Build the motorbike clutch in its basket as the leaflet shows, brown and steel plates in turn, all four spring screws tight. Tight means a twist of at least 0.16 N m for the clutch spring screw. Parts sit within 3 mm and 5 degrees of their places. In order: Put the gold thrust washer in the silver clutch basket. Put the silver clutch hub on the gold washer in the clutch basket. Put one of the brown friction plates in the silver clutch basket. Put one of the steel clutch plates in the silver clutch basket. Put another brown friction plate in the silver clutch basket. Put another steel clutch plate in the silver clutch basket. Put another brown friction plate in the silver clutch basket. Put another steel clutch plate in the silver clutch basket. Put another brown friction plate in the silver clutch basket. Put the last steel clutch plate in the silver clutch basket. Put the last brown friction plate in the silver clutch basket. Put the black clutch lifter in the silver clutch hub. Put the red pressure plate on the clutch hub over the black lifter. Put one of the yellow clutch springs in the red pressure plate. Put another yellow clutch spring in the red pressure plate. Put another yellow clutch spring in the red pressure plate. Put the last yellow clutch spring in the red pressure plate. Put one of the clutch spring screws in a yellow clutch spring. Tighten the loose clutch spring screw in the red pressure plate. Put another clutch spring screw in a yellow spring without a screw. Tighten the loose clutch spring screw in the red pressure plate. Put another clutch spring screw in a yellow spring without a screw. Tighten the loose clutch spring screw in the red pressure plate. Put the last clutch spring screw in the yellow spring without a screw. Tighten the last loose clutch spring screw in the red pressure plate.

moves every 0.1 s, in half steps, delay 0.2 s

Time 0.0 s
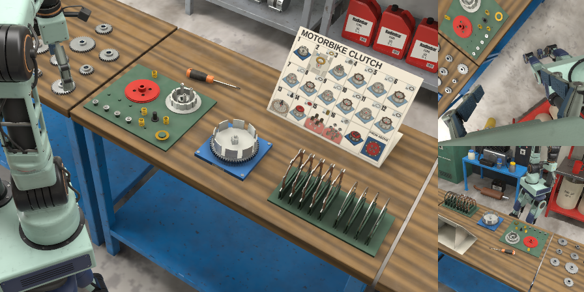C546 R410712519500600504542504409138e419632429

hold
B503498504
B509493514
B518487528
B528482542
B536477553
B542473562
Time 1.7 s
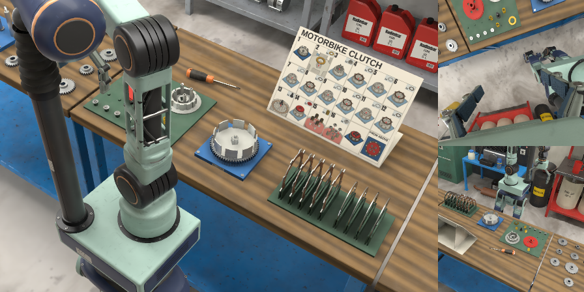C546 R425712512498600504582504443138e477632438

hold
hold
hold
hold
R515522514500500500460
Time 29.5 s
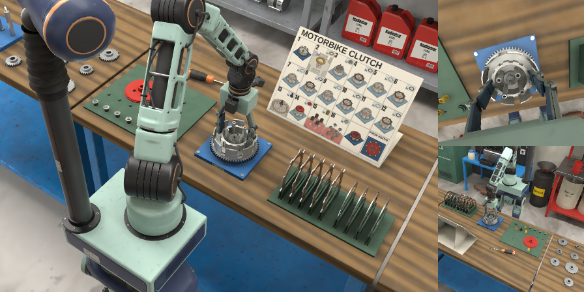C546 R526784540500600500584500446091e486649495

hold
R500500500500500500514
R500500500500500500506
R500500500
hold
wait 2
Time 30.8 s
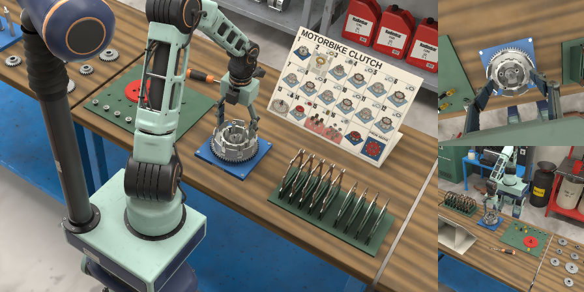C546 R526771540500600500588500453097e484643486

R502454502498440500500
R500466500498456500500
R498478500500474500500
R500488502500488500500
hold
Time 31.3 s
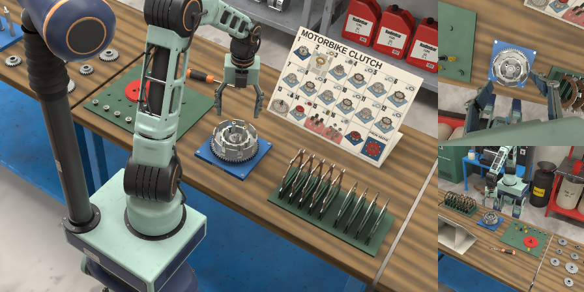C546 R526758540500600500600500498097e485640479

hold
hold
hold
B500499500
B500494500
B500488500
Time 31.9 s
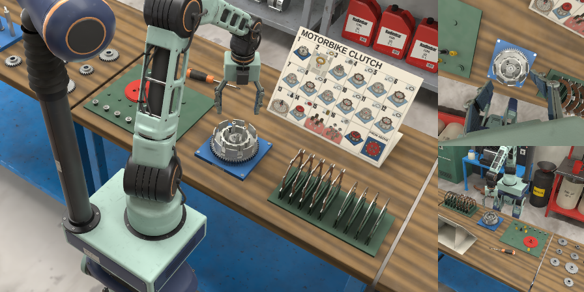C546 R526757541500600500600500504097e485640479

R502500498 B500482500
B500477500
B500472500
B499469500
B499467500
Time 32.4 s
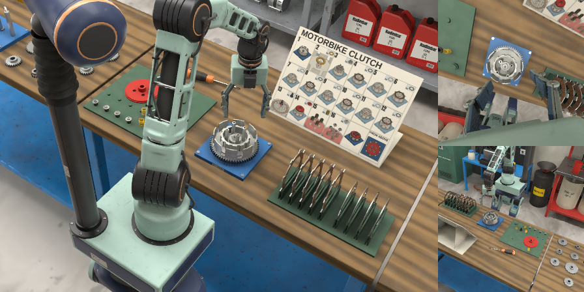C546 R533757536500600500600500503097e494640473

B500465500
B500465500
B500467500
B500469501
B500472501
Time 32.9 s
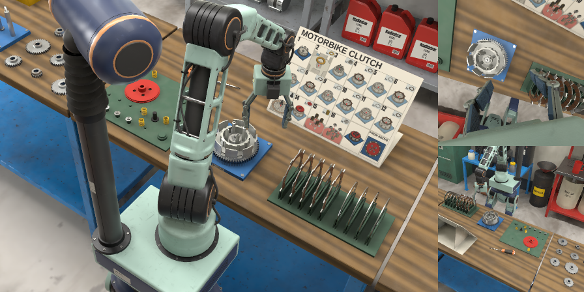C546 R548757526500600500600500503097e507640465

B500477500
B500482499
B500488500
B500494500
hold
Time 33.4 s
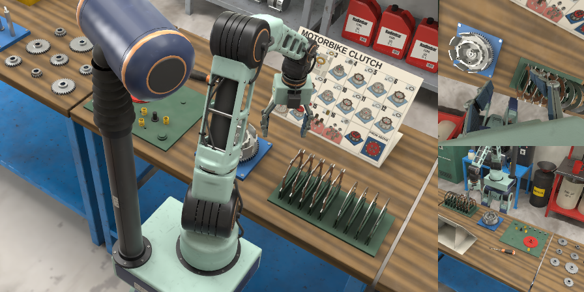C546 R559757519500600500600500504097e519640457

hold
hold
hold
R500502498498498498538
R499506494489488494500
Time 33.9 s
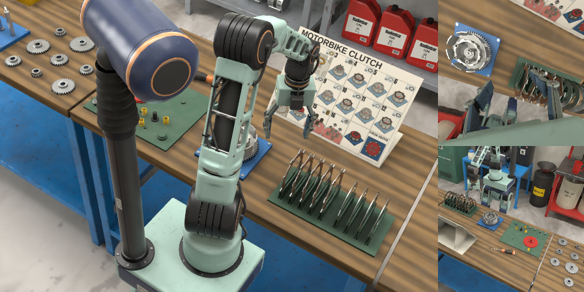C546 R560757518500600500600500504097e520640456

R500512488477478488500
R499516484468470482500
R499516484463464478500
R499516486463462478500
R501516486461462479500
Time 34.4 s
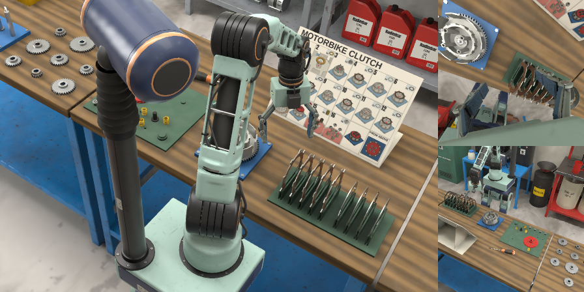C546 R560759515510598485598493519127e517642462

R501516486461462479500
R502516487461462479500
R502518489463464478500
R502518491463462476500
R502518491461462477500
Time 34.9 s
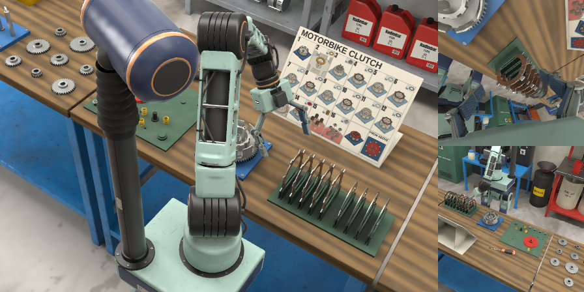C546 R561763512539583461582489556135e509650475

R502520491463466478500
R505532493473474485500
R507544493484482491500
R507548495493492495500
R503542495
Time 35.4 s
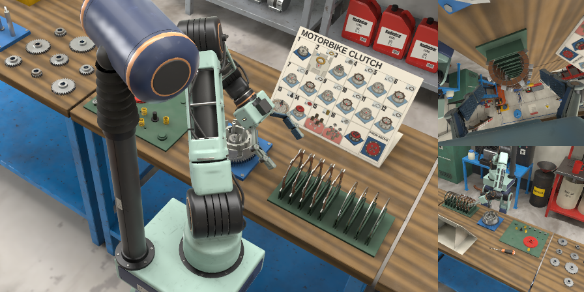C546 R561770509567559454558498582135e498662487

R504528497
R502514498
hold
hold
hold
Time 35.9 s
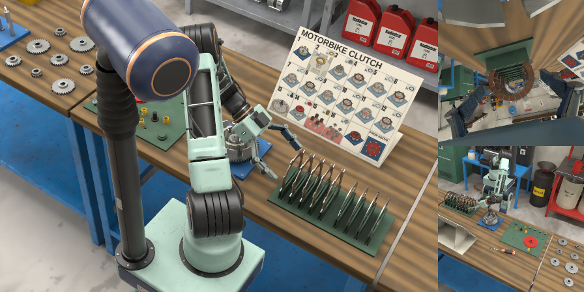C546 R563779508570555454555500584135e497669492

R507512497
R513524492500498502500e496512509
R514528489e496514509
R513522492
R509512494
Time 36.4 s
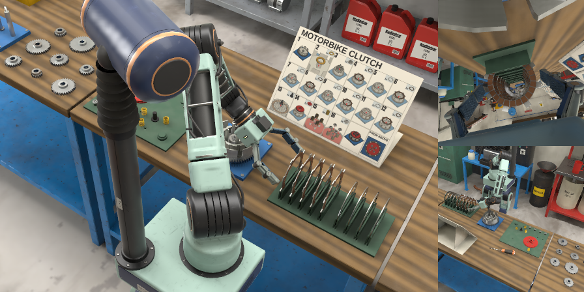C546 R564783507569556455554500584135e497670493

R504504497
hold
hold
R500500500500500500460
R500500500500500500460
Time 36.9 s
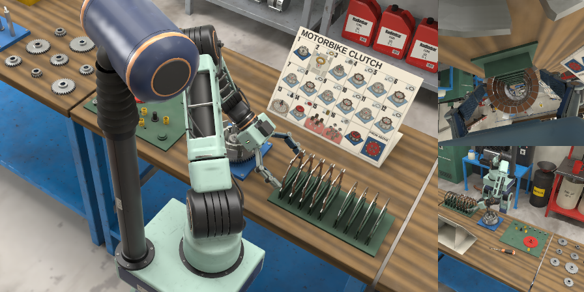C546 R566785506569556455554500584135e497672494

R500500500500500500460
R500500500500500500460
R500500500500500500490
R500500500500500500490
R500500500500500500490
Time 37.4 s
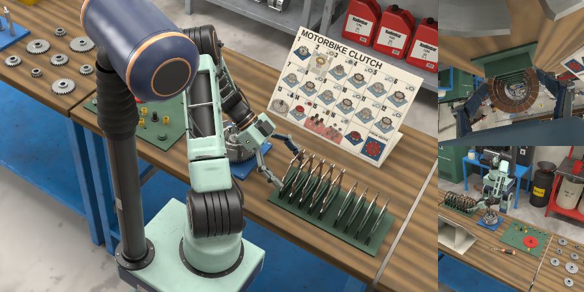C546 R566785506569556455554500584123e497672494

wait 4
R500482500
R500462500
R500454500
R500454500
R500444500501500504500
R498434500504498509500
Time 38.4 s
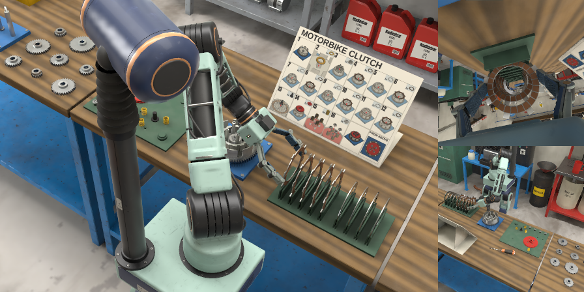C546 R566778506569557456554500584123e497667491

R494438503508496519500
R490446510511494528500
R481460518513494534500
R470474526513494534500
R463488531513494534500
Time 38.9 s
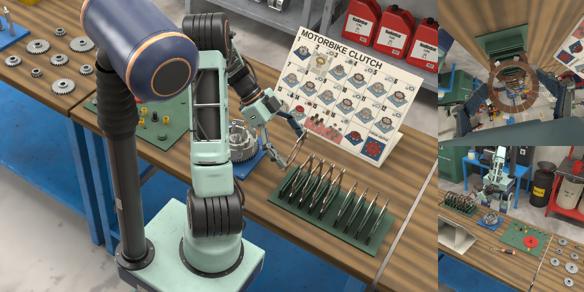C546 R564761508560571463550503586123e505648472

R462498534513494534500
R463502531513494534500
R463502531515494534500
R464500533515494534500
R464500533515492534500
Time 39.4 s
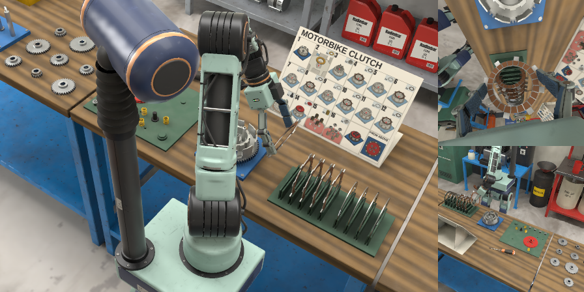C546 R555759515538589474544508590123e511644466

R463502531515492534500
R461502532515494536500
R463502531513494536500
R465502533513494534500
R464502533515494536500
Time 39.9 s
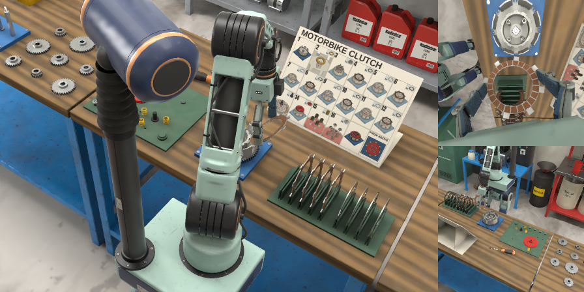C546 R545759524509599489535508593123e518642461

R463500531515494536500
R465502529513494534500
R465504531513492534500
R465508531515492536500
R466516527515494536500e541524521
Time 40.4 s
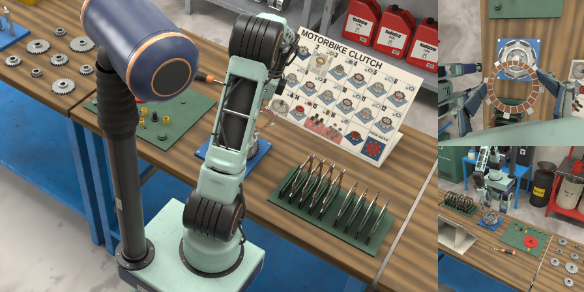C546 R535759533477597500526506596123e527644463

R470532524513494534500
R473546519512496530500
R480554512508498521500
R487556505
R492550501
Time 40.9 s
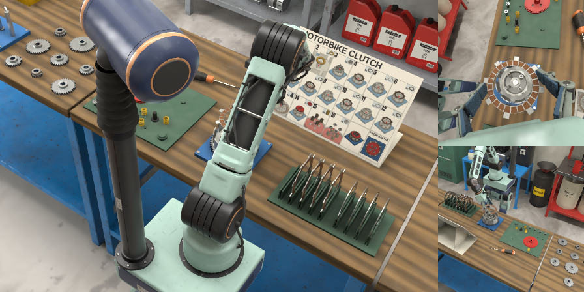C546 R526766540448585509518501598123e539652469

R498538500
R500524498
R500510498
R500502500
hold
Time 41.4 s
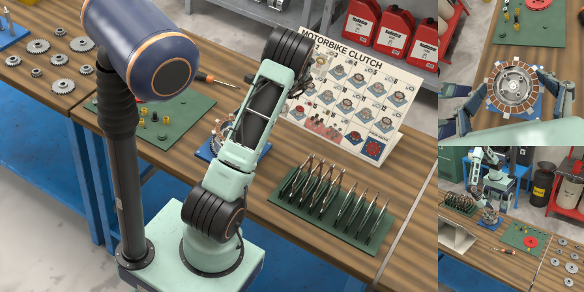C546 R525778541445583510518500598123e544658474

hold
R500502500
R500506500
R500508500500498502500
R502508500
R502508498500500500500
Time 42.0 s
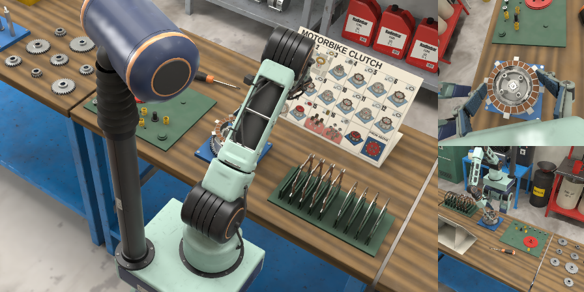C546 R524779541445583510518500598123e545659475

R500506500
R500504500
R500502500
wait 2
R500502500500500500514
R500502500500500500510
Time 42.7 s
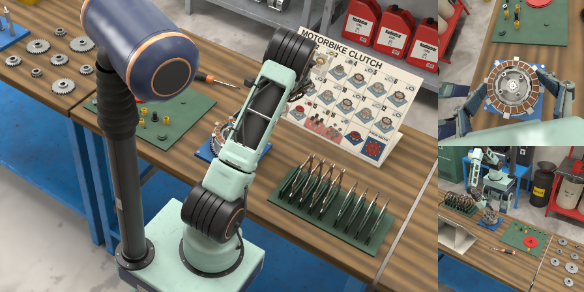C546 R525780541444582510518500598123e545660476

hold
hold
hold
hold
R500468500
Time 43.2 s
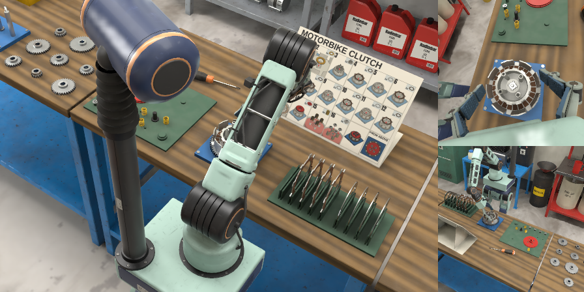C546 R525781541444582510518500598133e545660476

R500432500
R504412497
R513412492500502502500
R536430475501506504500e490466459
R561450456501508504500e502474459
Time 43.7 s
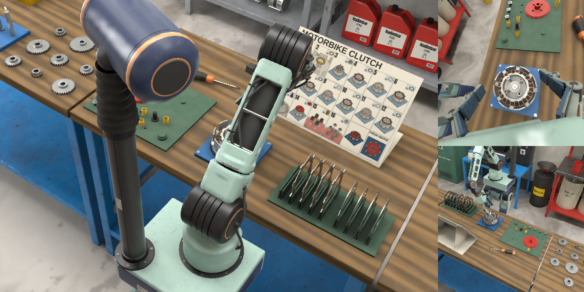C546 R525766541445583511518500598133e542654470

R577474445501508504500e517486462
R584494439501508506500
R586502439501508506500
R588502439501508504500
R584500439499508504500
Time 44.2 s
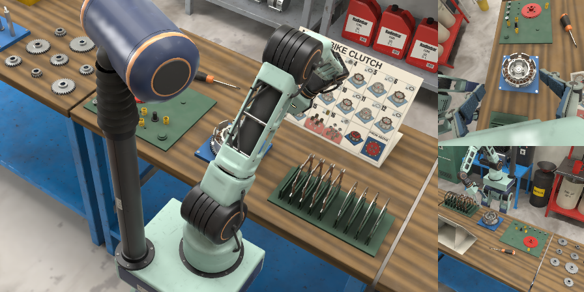C546 R544757527443580516526499597133e544647459

R586502437499508504500
R588502437501508504500
R586500439501508504500
R584500439501508504500
R586502439501508504500e538520485
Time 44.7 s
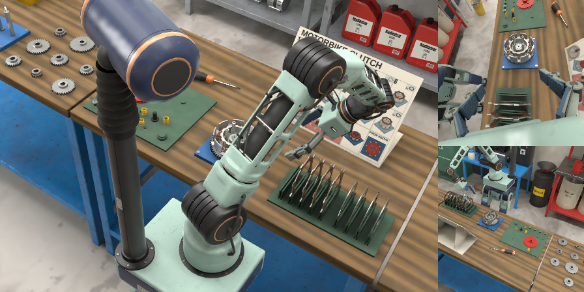C546 R568757510441578522534499594133e553649451

R586502439501508504500
R586502439501508504500
R586500439501508504500
R584500439503510504500
R584502439502510502500
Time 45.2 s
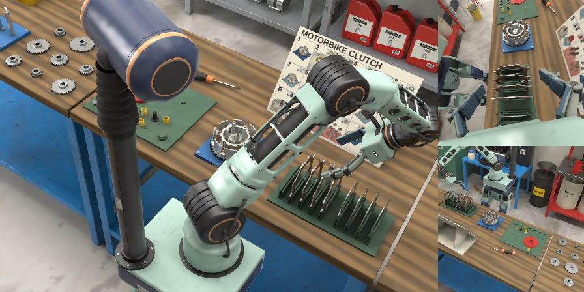C546 R592757493440575527541499591133e565655446

R586502439500508502500
R586502439501508504500
R586504439501510504500e552556476
R584508439503510504500e552564476
R577518447503508504500e552570472
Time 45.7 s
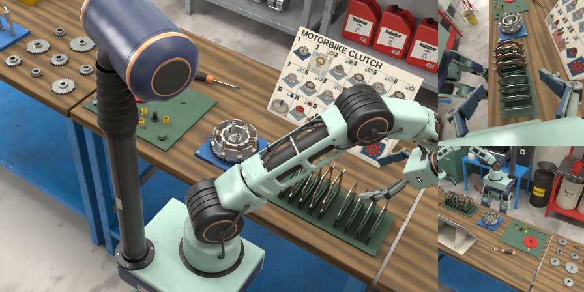C546 R618757474440572534549500587133e581669437

R556542461500506502500
R530562478500504502500
R509568494
R498568502500502500500
R495560505500502498500
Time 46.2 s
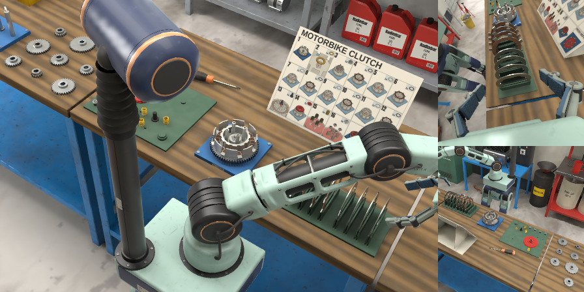C546 R631767464440570538553500585133e591684432

R494550503
R496532503
R498516502
hold
hold
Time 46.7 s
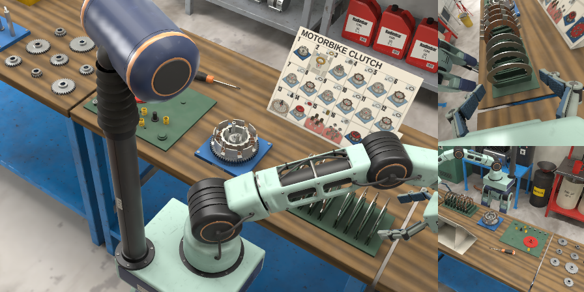C546 R630780465440570538554500584133e594690432

hold
R496512501
R490524502
R489528504
R489522506
R493514505
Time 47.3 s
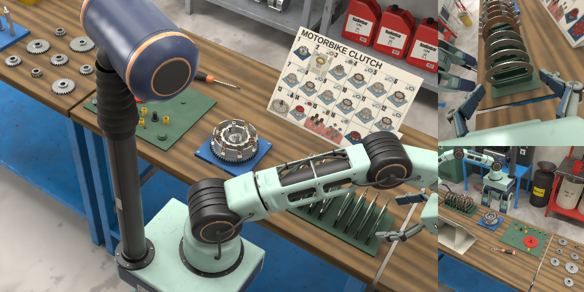C546 R629783466440571538554500584133e594691433

hold
R500500500
hold
R500500500500500500460
R500500500500500500460
R500500500500500500460
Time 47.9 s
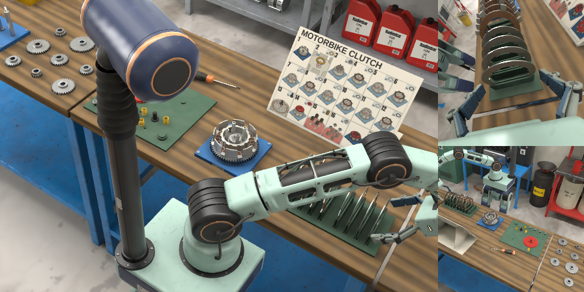C546 R627786467441571538554500584133e594691433

R500500500500500500460
R500500500500500500490
R500500500500500500490
R500500500500500500490
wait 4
R500482500
R500464500
